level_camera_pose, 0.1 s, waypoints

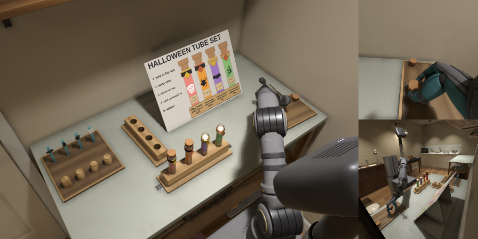R 431 922 934, 0 87 50, 100 -1 1, 15, tips 13 19 104, 13 58 106, 6 36 62. Base. Camera 960, 0 74 67, 100 0 0
R608731484500587550600499501015t500500500i500500500m500500500 B500500500

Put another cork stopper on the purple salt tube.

R606721482500587550600499501000t502518495i503483494m500500497 B499499500
